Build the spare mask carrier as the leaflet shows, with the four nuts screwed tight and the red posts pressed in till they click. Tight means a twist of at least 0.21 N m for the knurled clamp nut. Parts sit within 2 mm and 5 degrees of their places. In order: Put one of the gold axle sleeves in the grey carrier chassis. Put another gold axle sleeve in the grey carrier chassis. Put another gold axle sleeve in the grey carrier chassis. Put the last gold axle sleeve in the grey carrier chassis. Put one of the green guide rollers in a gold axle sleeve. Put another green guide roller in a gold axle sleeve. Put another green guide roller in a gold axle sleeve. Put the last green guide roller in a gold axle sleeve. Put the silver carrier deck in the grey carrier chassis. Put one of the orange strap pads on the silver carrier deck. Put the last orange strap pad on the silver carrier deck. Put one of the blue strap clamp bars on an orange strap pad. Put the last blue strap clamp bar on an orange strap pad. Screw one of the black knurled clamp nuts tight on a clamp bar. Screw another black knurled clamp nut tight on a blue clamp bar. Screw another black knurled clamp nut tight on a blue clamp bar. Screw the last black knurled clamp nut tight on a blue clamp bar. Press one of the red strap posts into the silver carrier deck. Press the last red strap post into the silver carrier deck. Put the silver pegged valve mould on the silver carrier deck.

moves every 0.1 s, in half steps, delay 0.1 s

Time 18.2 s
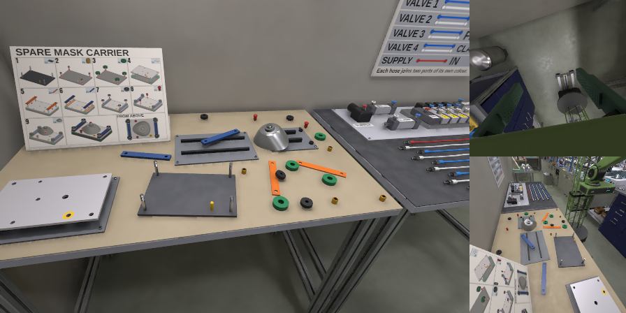C535 R455551173500600500481500598104e548429209

hold
R500504500
R500516500e500516500
R500530500e500532500
R500544500e500542500
R500550500e496546498
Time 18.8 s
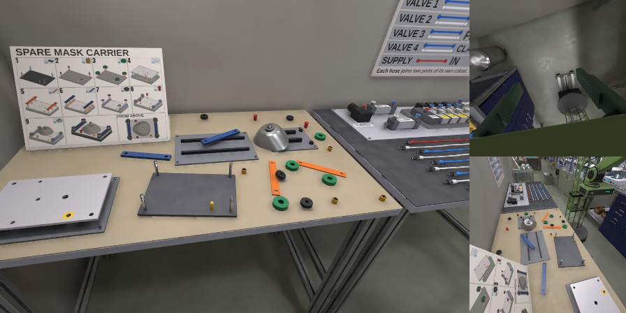C535 R455556173500600500481500598104e548433209

R500550500e496546498
R500544500e500542500
R500540500e500542500
R500540500e500542500
R500542500e500542500
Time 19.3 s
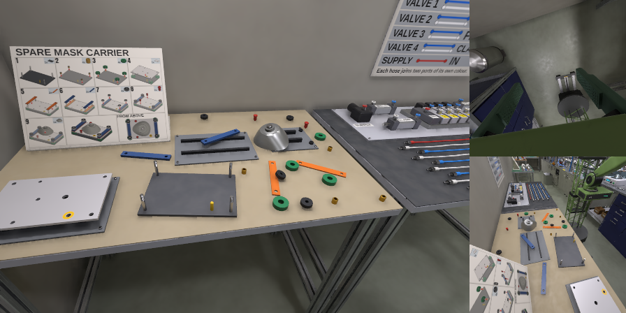C535 R455570173500600500481500598104e548447208

R500542500e500542500
R500540500e500542500
R500534500e502540501
R500522500e504530502
R500510500
